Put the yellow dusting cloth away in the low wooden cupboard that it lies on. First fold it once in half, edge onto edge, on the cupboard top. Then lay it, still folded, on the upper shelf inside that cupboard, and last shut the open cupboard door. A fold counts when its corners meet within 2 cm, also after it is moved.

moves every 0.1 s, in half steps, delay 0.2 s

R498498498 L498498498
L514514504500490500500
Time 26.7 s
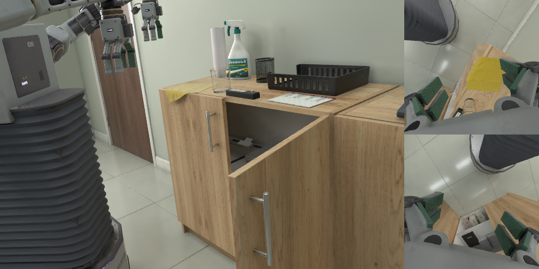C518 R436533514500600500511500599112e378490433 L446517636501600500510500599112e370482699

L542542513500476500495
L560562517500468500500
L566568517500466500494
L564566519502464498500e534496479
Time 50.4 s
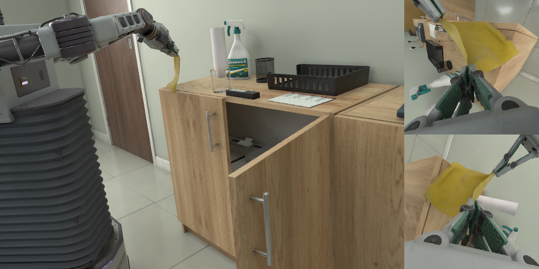C518 R462532637539560570549422539002e409504500 L460532682557570456430569519002e331525712

hold
R498496500500500500500
hold
hold
hold
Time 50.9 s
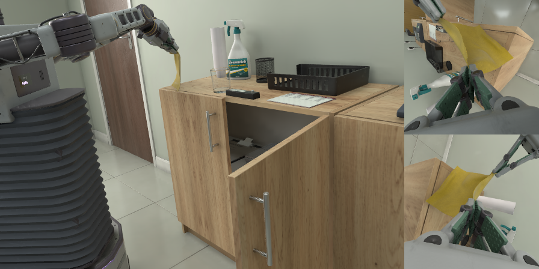C518 R462530637538560570550423539002e409503501 L460529682555571456428567519002e334523712

hold
R482486502500500502500 L482484502500500502500
R468476503 L468476505500500504500e498512498
R466480503 L468480503e494516498
R476498501 L478496500500500498500e490512498
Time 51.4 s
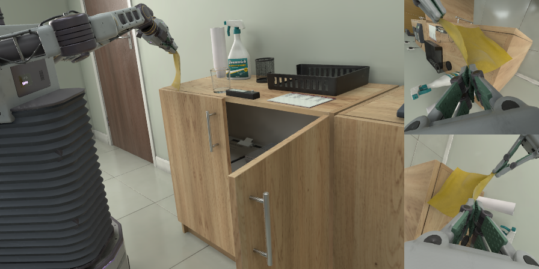C518 R460529638537560570551423539002e409503501 L458528683554571456428567518002e333523712

R500524500500500498500 L500522500500500494500e486504500
R524540501500500494500 L522540500500500490500e490502500
R534552499500500492500 L532552501500500488500e494504500
R536550499502500490500 L534548501500500484500e500508498
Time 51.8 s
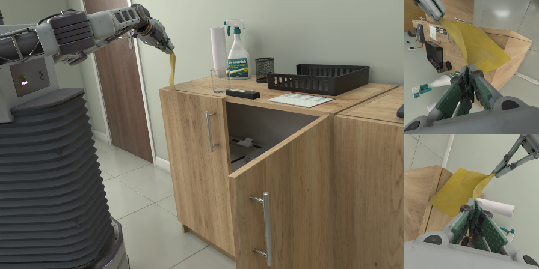C518 R459532639539560570549422539002e409504501 L457532683557570456430569519002e330527712

R538548499502500486500 L536548499502500480500
R540546499500500484500 L538546499503500476500
R534548497500500486500 L532550497503500476500
R526546495500500486500 L524548499502500478500
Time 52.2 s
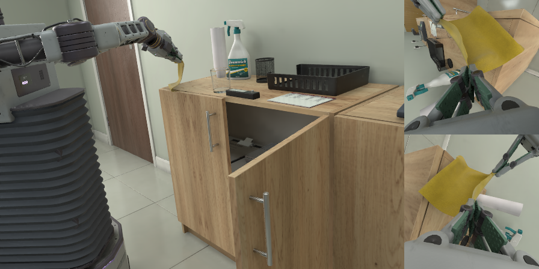C518 R467543639544556571541418539002e409509502 L466543683566562457440578520002e329528711

R502542494502502488500 L502544496500500480500
R480536496502502490500 L478538498500500484500
R462532495500500492500 L460532497500500488500e454536487
R458528497500500492500 L458526497502500490500e454536485
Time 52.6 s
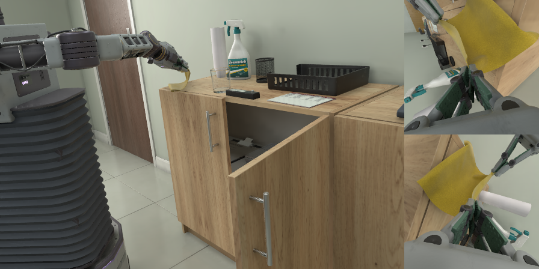C518 R470552638548551571535414538002e410514502 L468552683573553457450584520002e327530711

R472518497500500496500 L472514495500500492500
hold
L500498498500500500500
hold
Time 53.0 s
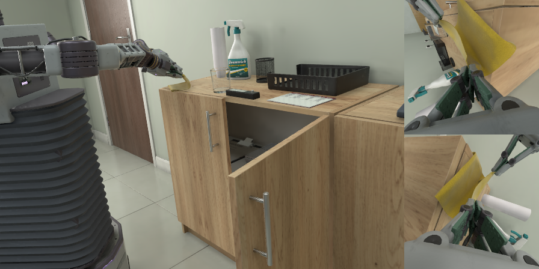C518 R463558638550549571532413538002e409519500 L462557683576548457456588520002e317537708

hold
hold
R496494500
R496494500
hold
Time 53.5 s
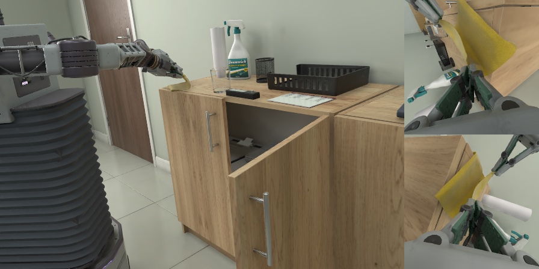C518 R464558638550549571532413538002e409519500 L462558683576549457456587520002e317537708

R496496498
hold
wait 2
R488506494500492498500 L482506496500492498500
R478516490500484496500 L468516493502484496500
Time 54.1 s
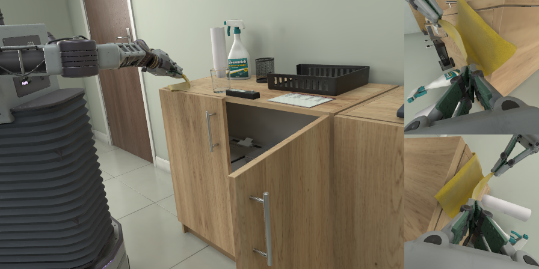C518 R463557638550549571532413538002e409519500 L462558683576549457456587520002e317537708

R474520487502480496500 L464520493502480496500
R474522489502480498500 L466520491500482496500
R480522492500486498500 L470520493500486496500
R480522494500492498500 L476520495500492496500
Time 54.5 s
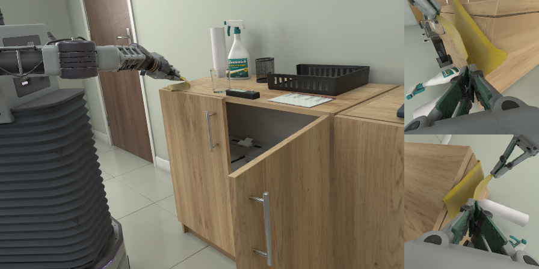C518 R460561637544548576526412540002e410520496 L457561682581548465455588517002e310538705

R480522494500496496500 L480520496500498494500e480514488
R482518494500500496512 L482518496502500494511e484518488
L488508498
L496498498
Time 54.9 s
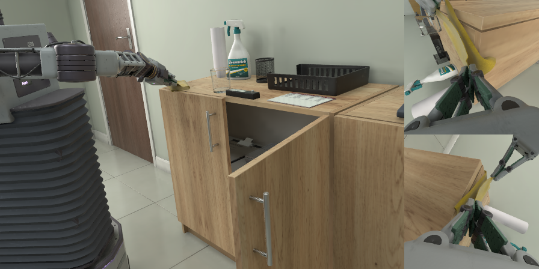C518 R456566635539547579522412542002e409522493 L452566681585545471457589514002e302539702

R498490498e502486506 L498490498
R496490496 L496488498
R490490484 L482490504
R483494470500500500505 L468494509500500500506
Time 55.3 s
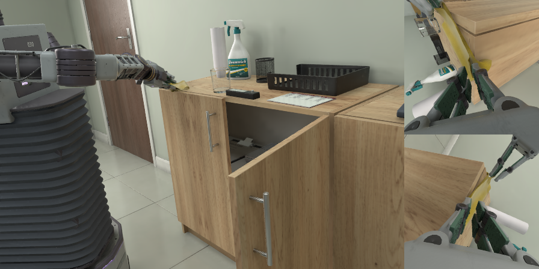C518 R455567635540547578521412542014e409524493 L451567681585544471459590514013e301540701

R481492464 L464494511
R479492464500500500512 L468494513500500500525e474516481
R481488466 L482498516498502498500
R483484468500500500513 L494500518498504496534
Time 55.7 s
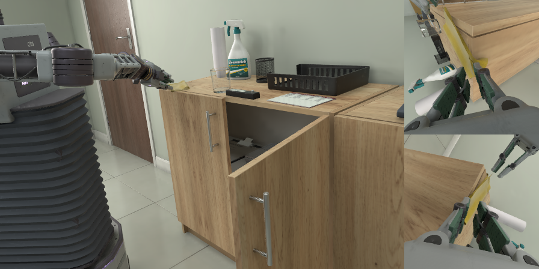C518 R452566630540547579521412542019e409523487 L446566683585544471459590514019e295541699

R483478468 L502500520498506496500
R483478470 L504500518500506496500
R488484480
L500496502
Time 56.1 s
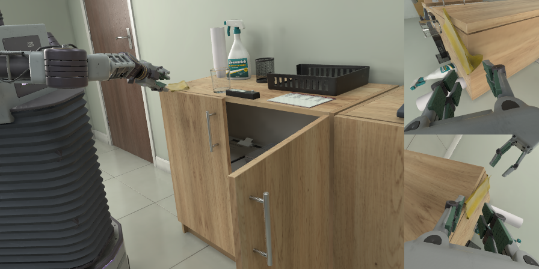C518 R449563623540547578521412542040e408523479 L444567687585542469461591514062e294545696

hold
hold
hold
hold
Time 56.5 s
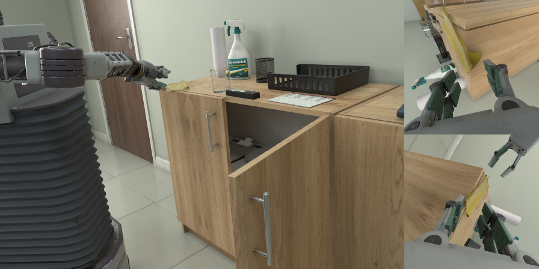C518 R447562621540547578521412542040e407522477 L444567688585541467462591515062e295546696

hold
R500498498
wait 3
L504502484496502494481e506500502
L513508470494504490475e510498506
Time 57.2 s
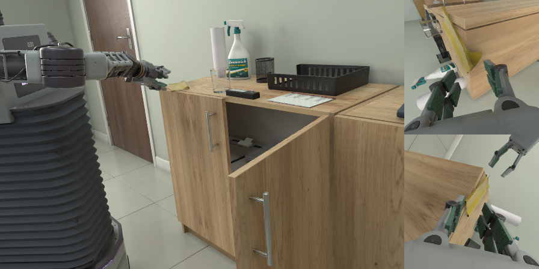C518 R448562621540547578521412542040e407522477 L444567688585541468462591515062e295546696

L517508470496502490500e516500508
L518504478498502494490
L520500484
L520498488500500498481
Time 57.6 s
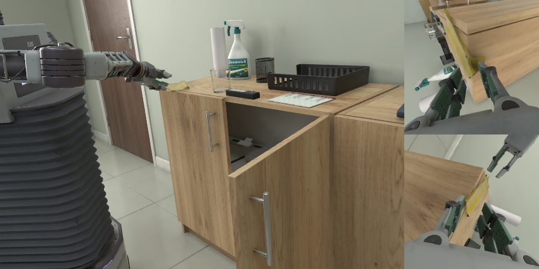C518 R448562621540547578521412542040e407522477 L447569684587535465467594513037e296546697

L512500492
R496496504500500500495 L502500496500500500475
R487496528502504498500 L498500498
R479496552504510498491
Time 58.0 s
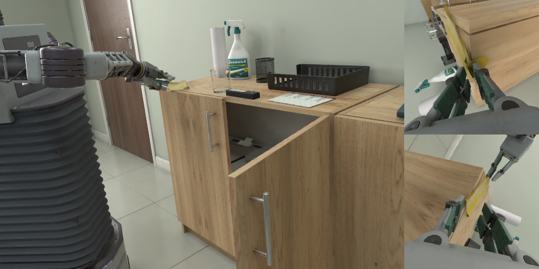C518 R448562621540547578521412542040e407522477 L451570682587534464469594513012e300546699

R477498562506512498500e505544564 L500484498
R483498560506512496497 L504468496
R487502554504508496500 L510458490502500502500
R491502548504506498497 L516452486502500504500
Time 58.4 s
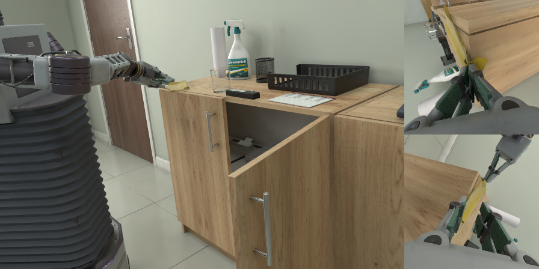C518 R444562632546544577523410538029e408530489 L451568682587534464469594513002e300544700

R493504544504506498500 L518450484502500504500
R495504540504506496500 L516452486502500502500
R495502524 L510468490
hold
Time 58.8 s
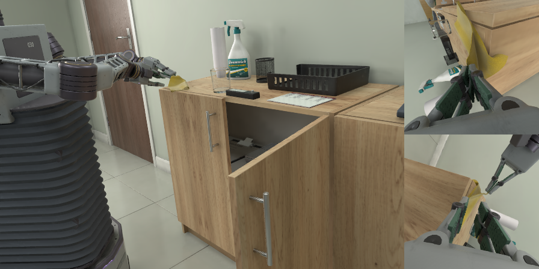C518 R443563642550542576523409535024e407536499 L455559679586537465466593514002e305537704

R498496498 L498494498500500500500
hold
hold
R500494518508506510504 L498498498
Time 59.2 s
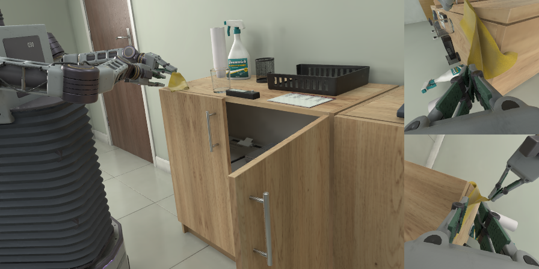C518 R443563645552541575523409534024e407536500 L456557679586537465466593514002e306536705

R501492536518512522509
R499490544521514526500
R501490540519514524500
R509492536516512520500
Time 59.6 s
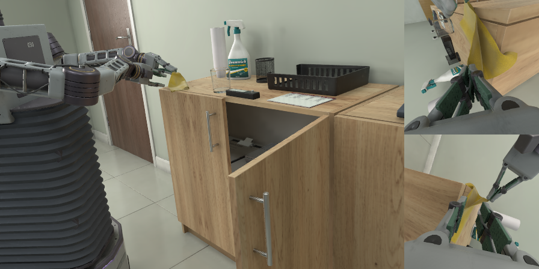C518 R443563649551540576531409527034e406539504 L456557679586537465465593514002e306536705

R517494532514510516503
R521496528510506512500
R525496525508504508500
R530496515504504504500
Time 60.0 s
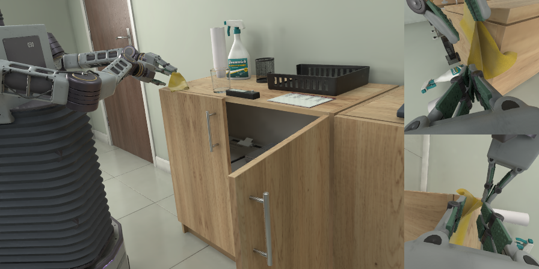C518 R445562657552540576547413513037e403545513 L456557679586537465465593514002e306536705

R528498505
R526496493
R524496485 L496496500
R519496476500498496500 L494500500e500510496
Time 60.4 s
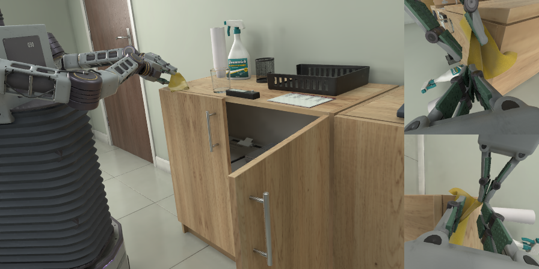C518 R452562661552540576552415509037e402544518 L456557679586537465465593514002e306536705

R513498470498498494497 L492504502
R507498464494498494500 L490506504
R501500462494498492500 L486510506
R499500462492498490500 L486510506
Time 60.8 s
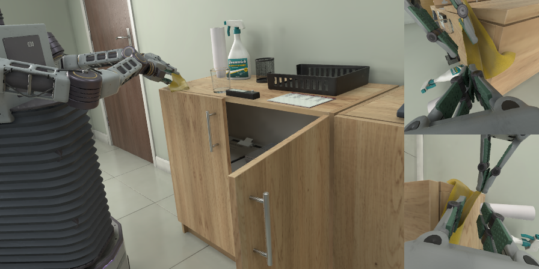C518 R456562656552539576549414510033e403542513 L455558679586537465465593514002e304538704

R497504462488496488495 L488510504
R497502462488496488500 L488508504
R497504464488496488500 L488510504
R496500478
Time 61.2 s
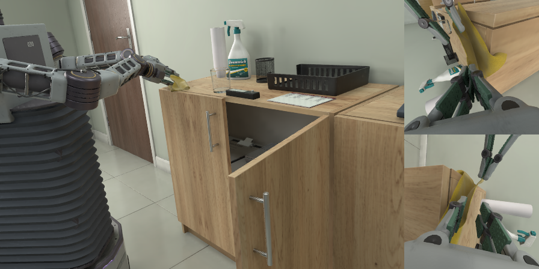C518 R457563649554540575543411516028e405542507 L453560681586537465466593514002e302539702

R498496492498498498500
R498498498
hold
hold
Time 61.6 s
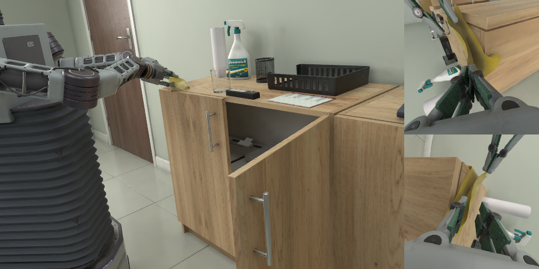C518 R456564644554541574538410522029e405540503 L452562681586537465465593514002e301540702

hold
R498496498500500500486
R498498498500500500485
R496502498
R494504498500500500486
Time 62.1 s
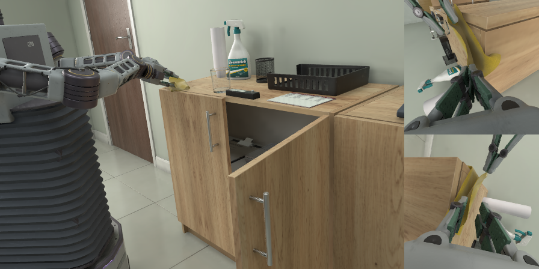C518 R456564644554541574538410522022e405540503 L452562681586537465465593514002e301540702

hold
hold
hold
R498494498
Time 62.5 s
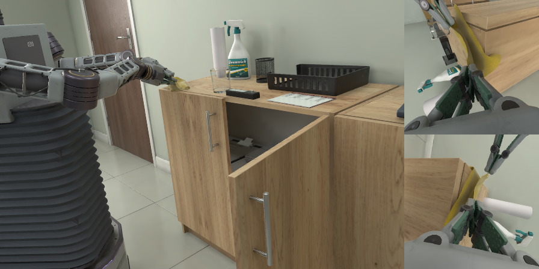C518 R456565644554541574538410522002e405541503 L452562681586537465465593514002e301540702

R498484496496498496500e508476502
R498470496490496494500 L498494498
R498462494482490490500 L498478498
R498460494476488487500 L498466498
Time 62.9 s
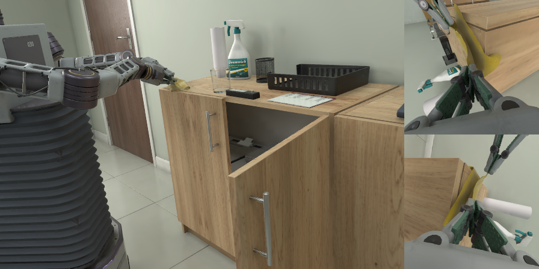C518 R456564644554541573537410523002e406539502 L452562681586537465465593514002e301540702

R498472494482492492500 L496472498
R496488498492496496500
hold
hold
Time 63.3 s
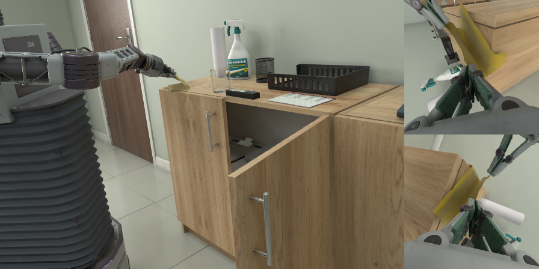C518 R456557643552547571528412538002e409526503 L451558681586538465465593514002e301539702

hold
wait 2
R504462496500496508500e500496502 L500462498496496514500e516474514
R510428492498490516500e504474500 L500430496491492528500e529452525
R510412488496488520500 L498414492489490534500e539448527
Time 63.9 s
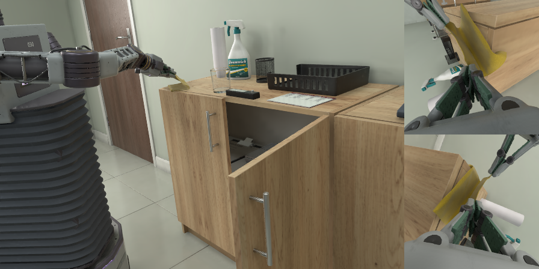C518 R456557643552547571528412538002e409526503 L452558681586537465465593514002e301539702

R506412490496488520500 L496414492489492534500e545458525
R496410490498488520500 L492410492489494530500e548470521
R488412490498488520500e498450508 L488412492489498528500e552480517
R482414488496488518500 L482414490489500526500
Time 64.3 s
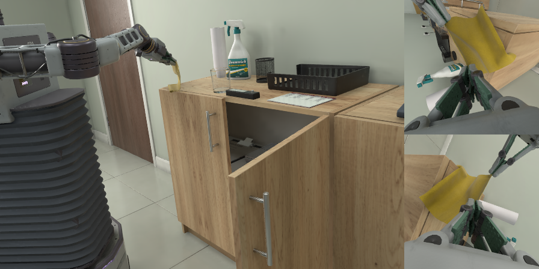C518 R459541641540555573536417542002e409518502 L451542680578553467445583505002e308529707

R474420485496490516500 L476420485491500524500
R458446479498494510500 L460446479494500516500
R443470475 L445470475
R433490475 L435488475
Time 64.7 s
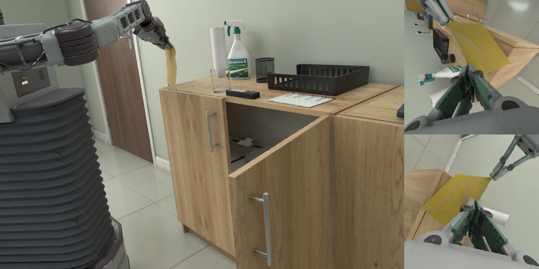C518 R455524639526561575543423548002e409508502 L448525679567565463430571499002e317525710

R435500475 L435498475e454526483
R452520481500498502500 L452520481
R474540489 L474538489
R500546500 L498546498
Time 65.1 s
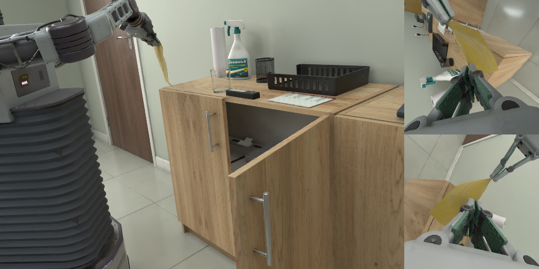C518 R443520634525561575543424548002e409506494 L435521673565566463428570498002e309528707

R518536506 L516538506
R534524511 L532526513502500498500
R546516517500500498500 L546514517502500496500e534490515
R554510519 L554510519502500496500e544488517
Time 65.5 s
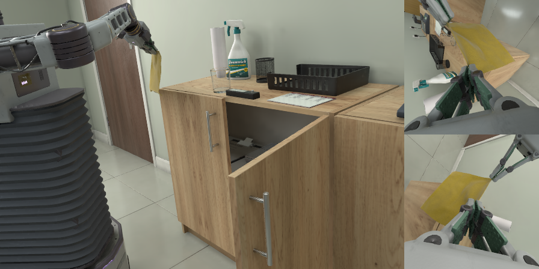C518 R442529634524562575544424548002e410510493 L434530673565566462428569498002e304530706

R556510519500502496500 L556510519e550490515
R556506517502502496500 L554506519502498496500e544486513
R552508517502500496500 L552508519504498492500
R548510515502500494500 L548510517502500492500
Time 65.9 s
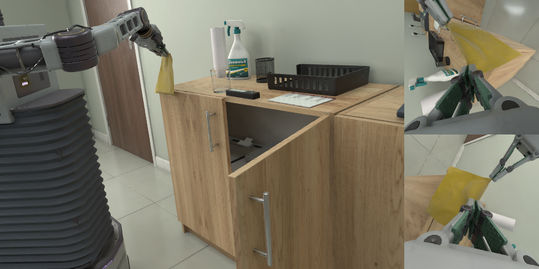C518 R455533639525562575543424549002e410513501 L447534678566565462429571499002e315526709

R546508515502502494500 L546508517502500492500
R542508515502502496500 L542506515
R536506513502500496500 L536506513502498494500
R522502506 L520500506
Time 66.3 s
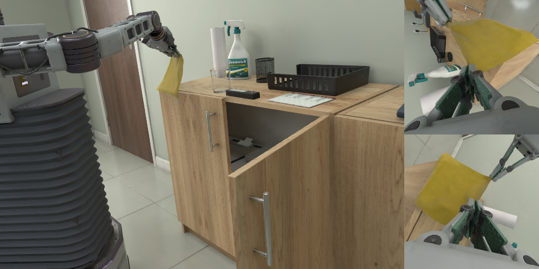C518 R464535642527560576541422548002e409515507 L457536682569563463433574500002e320524711

L504498502
hold
R496494496
L498496498
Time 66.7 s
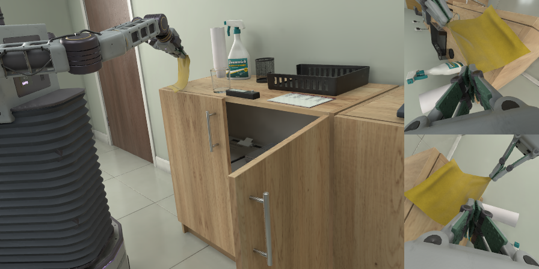C518 R470537645527559576540421547002e408516511 L462538684571561464435576500002e323523711

hold
hold
hold
hold
hold
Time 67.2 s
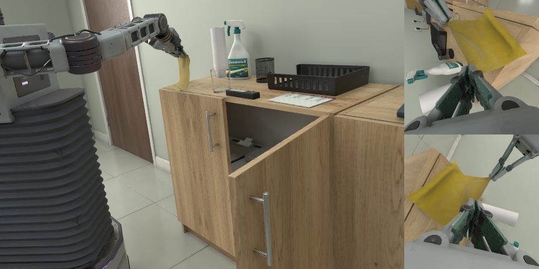C518 R470537644527559576539421547002e409516511 L462537684571561464435576500002e323523711

R506522500502504492500 L510522500506502488500
R514548502506506484500 L522546502510502478500
R518562502506506482500 L524560505511500474500e488512498
R516558500506504482500 L518556504511498474500e490518496
R498548498504502484500 L498548498509498474500e476516493
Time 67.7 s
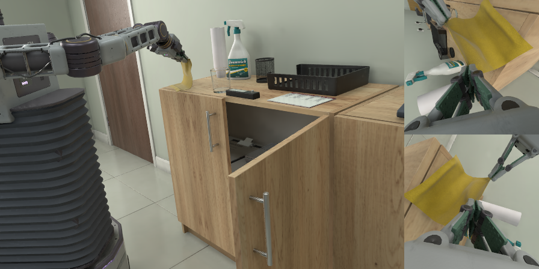C518 R472544645534555577535417544002e409519510 L466544684576556466442581504002e322523711

R478538492504500488500 L478540492507496476500e458512491
R460536485502500490500 L460536487504494478500e450520485
R456530485502500492500 L456528485502496480500e448520483
R470516489502500496500 L470516489500498488500
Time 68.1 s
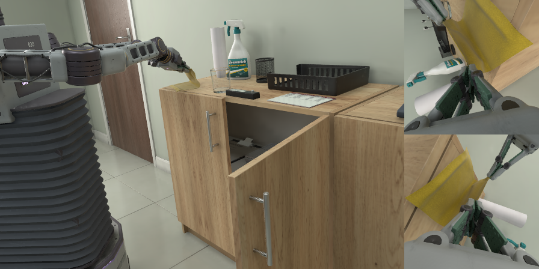C518 R471555644540548578527413540002e408525507 L464555684586543471457590508002e316527710

L488506494
hold
hold
hold
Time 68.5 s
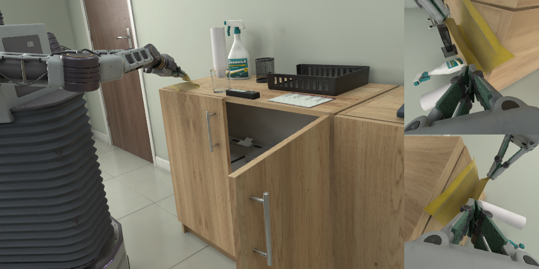C518 R466558643541546579524411539002e408529502 L460559682589537473463593507002e308529707

hold
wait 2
R482506494502500496500 L486506494500498492500
R468516489502500494500 L472516491500498486500
R460520487504500494500 L466520487500498484500
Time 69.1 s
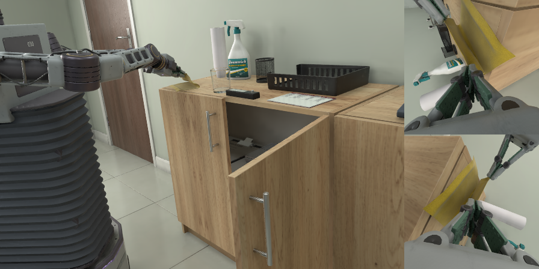C518 R466558643541546579525412540002e408528502 L460559682589537473463593507002e308529707

R462518487504500494500 L470518489500500486500
R468522489 L474518489500500490500
R474522491 L476518489
R476520493 L478518492500500498500
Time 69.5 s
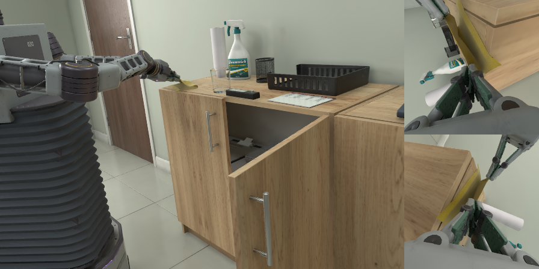C518 R459562641543543580521410537002e407536497 L454563680592528474473596507002e301535703

R480518494500500498512 L482516494500500498512
R488508496 L488506496
R496498498500500500500
R498490498 L498490498
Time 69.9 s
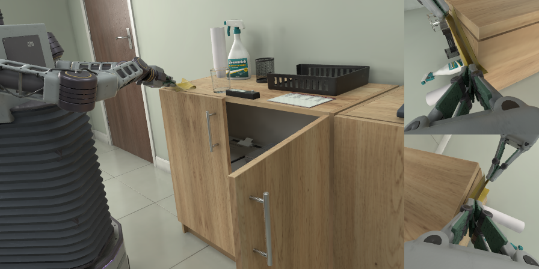C518 R454568639543542580520409537011e405542495 L450568679593526474475597507008e295541699

R496490496 L496488498
R490490484 L482488502
R483492470500500500505 L468492507500500500505
R479494464 L464494511
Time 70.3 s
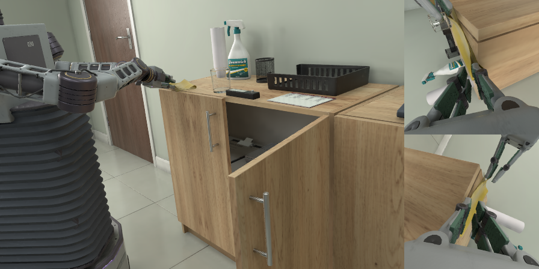C518 R454567639543542580520409537014e405541495 L449567679593525474475597507014e295540699

R479492464500500500515 L468496513502500502526e476496487
R481488466 L484496518504500510500
R481482468500500500513 L498498522504500516535
R481478470 L507498526506500518500
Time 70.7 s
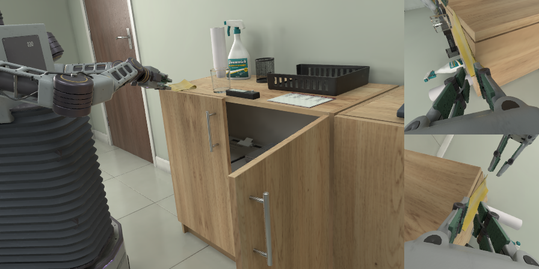C518 R450566632543542580520409537027e404542488 L443567681593526475475597507027e288542694

R483480472 L507498526506500518500
R488484482 L506496514504500512500
hold
R498496498
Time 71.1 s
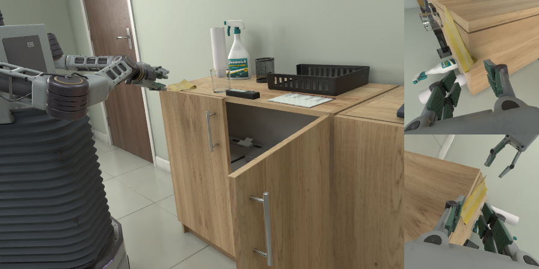C518 R446562625543542579520409537040e404541480 L444567687588540476461592511062e293529701

hold
L500498498500500500509
L514514486500502500500
L533532475500502500515
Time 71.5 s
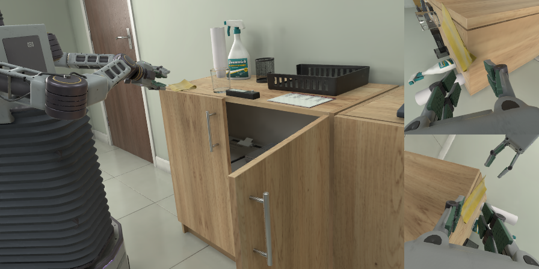C518 R446562625543543579520409537040e404541480 L444567687588541476461591511062e293528701

L541542469500504500500
L539540471
L530532481
L520526486
